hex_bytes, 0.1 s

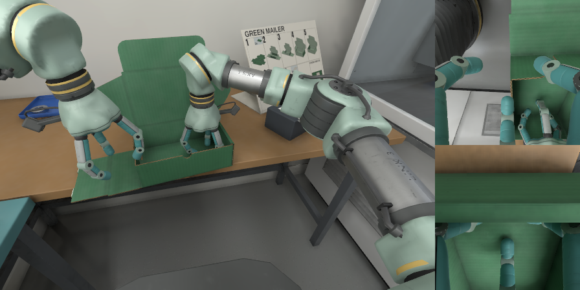R -37 385 462, 0 100 1, -20 1 -98, 44, tips 0 -33 145, 25 14 144, -25 14 144. L -208 291 319, 13 99 3, -72 7 69, 65, tips 0 43 147, 35 -21 147, -32 -18 147. Base. Camera 401, 0 62 78, 100 0 0

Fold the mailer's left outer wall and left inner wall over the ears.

8008008008008008009F38008008008008008008008008008C68BB84787178666373E80080D804800800800800800800800800800
